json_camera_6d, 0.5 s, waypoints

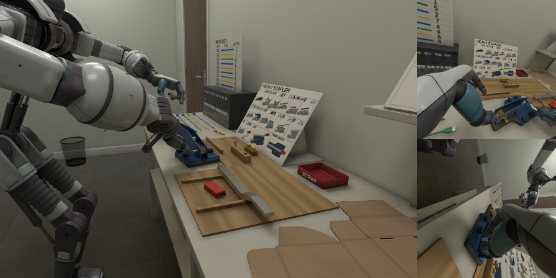R -74 41 960, 62 55 55, -49 -27 83, 1, tips 23 43 153, 25 73 154, 9 55 79. L -164 -175 1217, 21 88 -43, -95 9 -29, 34, tips 21 -20 153, 21 -95 154, 9 -55 93. Camera 385, 0 -96 -30
{"right": {"position": [-0.074, 0.041, 0.960], "rotation": [-0.605, 0.789, -0.108, -0.494, -0.265, 0.828], "gripper": 0.001, "thumb": [0.023, 0.043, 0.153], "index": [0.025, 0.073, 0.154], "middle": [0.009, 0.055, 0.079]}, "left": {"position": [-0.164, -0.175, 1.217], "rotation": [0.216, -0.471, -0.856, -0.953, 0.090, -0.290], "gripper": 0.034, "thumb": [0.021, -0.020, 0.153], "index": [0.021, -0.095, 0.154], "middle": [0.009, -0.055, 0.093]}}

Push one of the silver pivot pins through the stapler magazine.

{"right": {"position": [-0.072, 0.039, 0.960], "rotation": [-0.604, 0.789, -0.108, -0.494, -0.265, 0.828], "gripper": 0.000, "thumb": [0.022, 0.050, 0.150], "index": [0.026, 0.064, 0.151], "middle": [0.009, 0.055, 0.079]}, "left": {"position": [-0.164, -0.175, 1.217], "rotation": [0.216, -0.471, -0.855, -0.953, 0.090, -0.290], "gripper": 0.035, "thumb": [0.021, -0.020, 0.153], "index": [0.021, -0.096, 0.154], "middle": [0.009, -0.055, 0.093]}}
